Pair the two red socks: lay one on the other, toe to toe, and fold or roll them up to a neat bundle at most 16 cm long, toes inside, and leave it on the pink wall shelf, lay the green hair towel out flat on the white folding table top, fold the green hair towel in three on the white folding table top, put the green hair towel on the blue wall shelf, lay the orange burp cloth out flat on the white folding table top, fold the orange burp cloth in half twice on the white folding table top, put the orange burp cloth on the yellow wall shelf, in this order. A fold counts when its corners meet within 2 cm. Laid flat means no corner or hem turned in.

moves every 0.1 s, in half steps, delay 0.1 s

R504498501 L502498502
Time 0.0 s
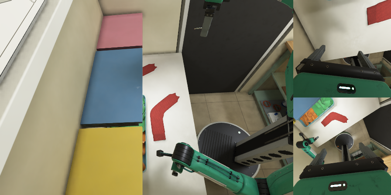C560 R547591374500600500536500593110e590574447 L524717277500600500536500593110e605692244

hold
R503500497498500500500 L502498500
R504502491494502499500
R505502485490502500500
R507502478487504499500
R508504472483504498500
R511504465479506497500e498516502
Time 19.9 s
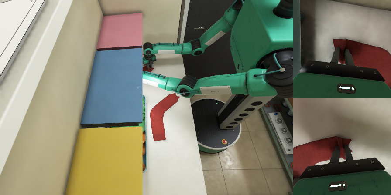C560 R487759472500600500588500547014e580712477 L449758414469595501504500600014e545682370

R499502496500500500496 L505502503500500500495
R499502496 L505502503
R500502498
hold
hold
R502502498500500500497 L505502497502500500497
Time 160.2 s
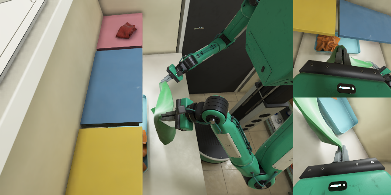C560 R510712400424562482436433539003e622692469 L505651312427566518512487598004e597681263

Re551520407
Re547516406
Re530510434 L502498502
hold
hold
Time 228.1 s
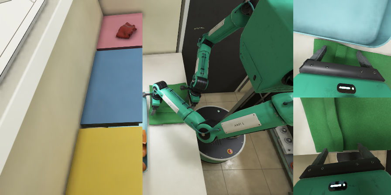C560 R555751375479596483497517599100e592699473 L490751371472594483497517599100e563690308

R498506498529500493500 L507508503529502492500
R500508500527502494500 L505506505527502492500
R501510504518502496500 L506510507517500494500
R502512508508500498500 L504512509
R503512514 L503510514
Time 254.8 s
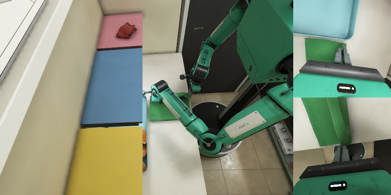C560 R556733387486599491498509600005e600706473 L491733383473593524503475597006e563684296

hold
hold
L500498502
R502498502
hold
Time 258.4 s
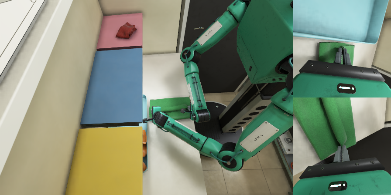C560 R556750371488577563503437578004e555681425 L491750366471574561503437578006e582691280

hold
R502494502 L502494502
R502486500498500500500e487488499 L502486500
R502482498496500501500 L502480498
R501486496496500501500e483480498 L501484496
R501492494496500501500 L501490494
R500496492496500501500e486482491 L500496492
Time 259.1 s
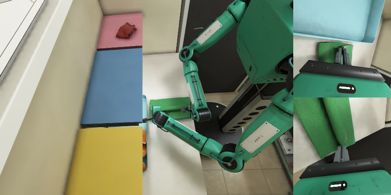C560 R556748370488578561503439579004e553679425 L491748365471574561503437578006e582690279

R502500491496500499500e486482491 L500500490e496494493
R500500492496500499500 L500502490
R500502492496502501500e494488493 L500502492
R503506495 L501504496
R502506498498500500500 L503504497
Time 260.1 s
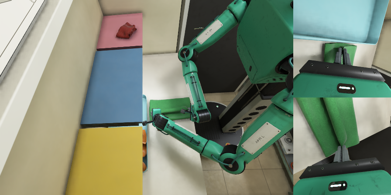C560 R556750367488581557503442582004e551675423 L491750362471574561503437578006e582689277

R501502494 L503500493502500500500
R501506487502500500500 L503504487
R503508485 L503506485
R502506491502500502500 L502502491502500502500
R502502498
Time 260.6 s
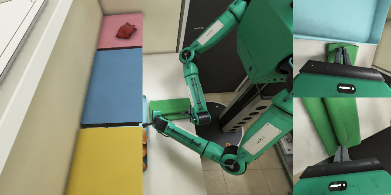C560 R556751364488580558503442581004e552676420 L491751359471573562503436577006e583689276

R500498502500500500515 L500498502500500500512
R501494506496500499500 L501492506494500499500
R500488508492500500533 L502486508488500501524
R500484510488500501500 L502482510486500501500
R502484510486500501517 L502482510486500501518
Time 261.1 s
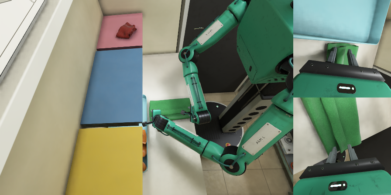C560 R556750365488582556503444583037e552676421 L491749360471576558503440580036e582688276

R502486508484500502500 L502484508482500500500
R502488502482500502518 L500490502476500501518
R499490496478500501500 L503492497473500500500
R499492494478500501518e487492534 L505494495473500500518
R500492492478500501500 L505492493475500499500
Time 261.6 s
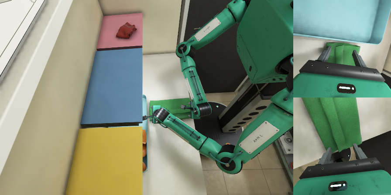C560 R556747365487590541503459591082e548675430 L491747360471586543503456590082e578687277

R500494490478500501518 L506496489475500499518
R501496485478500501500 L507496484473500500500
R500498484480500502500 L507496486476502501500
R499498488488500501500 L504496491486500501500
L503498495494500499500
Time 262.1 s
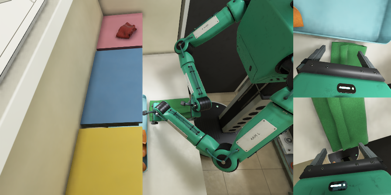C560 R555746361486596524504477597108e547675437 L492746357471593524504476597108e574684278

L502498500
hold
hold
hold
R499504506490500500500 L503502503489500498500
R494510511480498500500 L503508505479500497497
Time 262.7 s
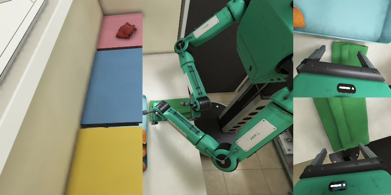C560 R555746361487597523503478597108e547675438 L492746356472593522503478598108e574684279

R493512514473498500500 L502510510474498495507
R494512511473498500496 L504512507474498494500e467494536
R497512507473498500500e504504554 L503510503474498494500
R498514502475498499500 L504512499474500495500
R500516498484500500500 L504514499483500498500
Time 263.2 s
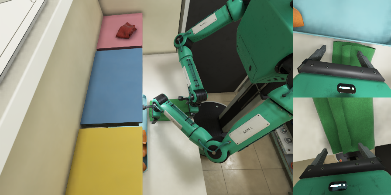C560 R553750363487599500502500600104e547676452 L492750357477597500501500600105e567683286

R501518496 L503516495494500499503
R502514491 L502514491
R502510489 L502512489500500500496
R501504487 L501506487
R501500487 L501500487
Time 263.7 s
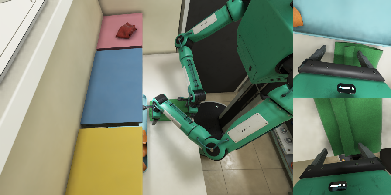C560 R553754361488599495502505600104e549678454 L493754355477597495502505600104e566684289

R503498485 L503496485
R502496483 L502496483
R502494481 L502494481
R502492481e494494481 L502492481
R502490483 L502490483
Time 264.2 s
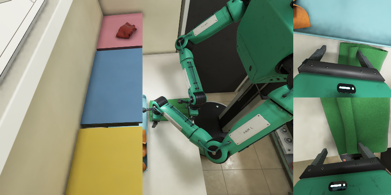C560 R553753357488599495502505600104e550679450 L493753351477597495502505600104e567683286

R500488484 L502488481
R500486482 L502486481
R502486481 L502486481
R502486479 L502486481
R502486479 L502484479
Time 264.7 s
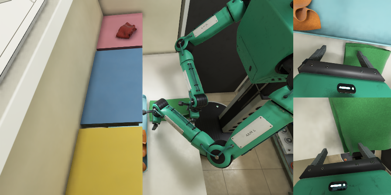C560 R553751352488599495502505600104e549678445 L493750346477597495502505600104e568682282

R502486479 L502484479
R503484479 L502482479
R503482477 L501482477
R502484479 L502482479
R501490487 L503488487
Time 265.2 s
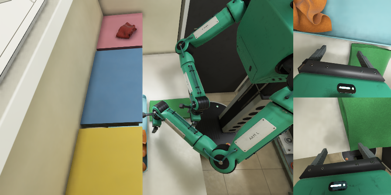C560 R553747345488599495502505600104e549677439 L493746340477597495502505600104e570680277

hold
hold
hold
hold
hold
hold
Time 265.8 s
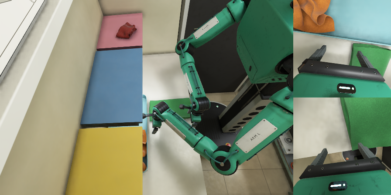C560 R553746344488599495502505600104e549677438 L493746338477597495502505600104e570679275

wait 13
B499501500
B494507500
B484519499
B475529499
B471534499
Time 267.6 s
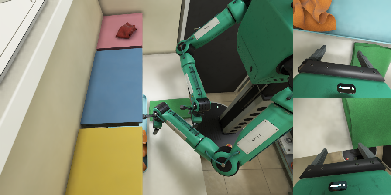C560 R555746342488599495502506600104e552677435 L495746336478597495502506600104e573679272

B474530499
B483520499
hold
hold
hold
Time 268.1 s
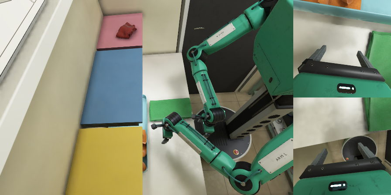C560 R567746328487599496502504600104e562677423 L507745323477597496502505600104e583679261

hold
hold
hold
hold
hold
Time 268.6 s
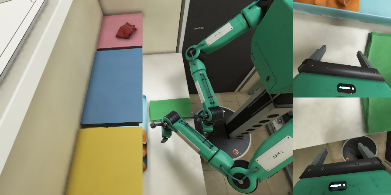C560 R567746329487599495502505600104e562677423 L507745323477597495502505600104e583679260

hold
hold
R485498534506500499491 L494496536505500497490
R466498567510500498481 L483498571511498493481
R455498584512500497500 L475498590512498491500
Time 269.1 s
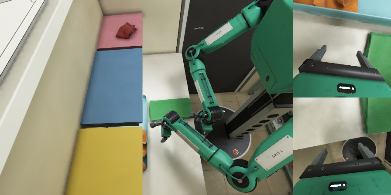C560 R565746332488599497502503600100e562677425 L506746326478598497502504600094e582680262

R458498579514500497491e481476545 L477498583512498491490
R465496565514500497500 L481496572515498493500
R471496556514500497490 L487498560515498493490
R477498546514500497500 L490500549514498491500
R480498539514500497490 L491500541512500491491
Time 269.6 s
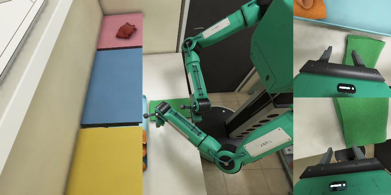C560 R555746350490599508502492600066e558672436 L500746346486599508500492600065e575682278

R486500530514500497500 L492500530513500493500
R490500519514500497495 L497500521513498493494
R496508509 L500510510509498496500
R500516502504500499494 L503518503504500499495
R502528502500500500500 L502526502
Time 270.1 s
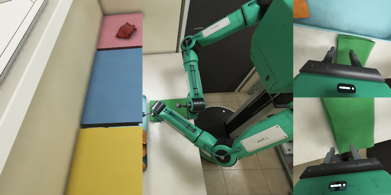C560 R551747357493598519501481598051e557670436 L498747353492598519498481598050e573682283

R502532502e505508493 L502530502
R503532503 L502532502
R501526504 L502528502
R503522503 L503520503
R501516504500500500495 L501514506500500500494
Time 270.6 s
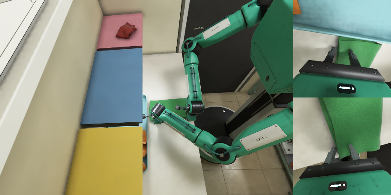C560 R551755357493598519501481598045e558673435 L498755353492598519498481598045e574684286

R501508504502500502500 L501506506502500500500
R501502506506500501493 L501502506506500501495
R502500508508500500500 L501500506506500501500e499498496
R502498508508500500492 L501498506508500500492
R502498508508500500500 L502496508510500500500
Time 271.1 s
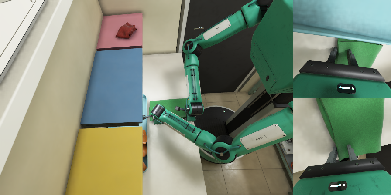C560 R551757358493597522502478597034e559674434 L498757354492597522498478597034e575685287

R502498508510500500495 L502498508510500500496
R502498508512500499500 L502498508511500502500
R500500508512500499494 L502500508513500501493
R500500508512500499500 L502500508514500499500
R502500508514500499494 L502500508514500499494
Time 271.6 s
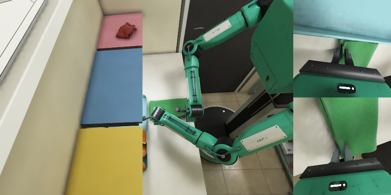C560 R551757360493595532501468595017e559674430 L498757356492595531498468595016e576686285

R502500510515500501500 L502498508515500501500
R502500508515500501500 L501500506513500501500
L501500504
hold
hold
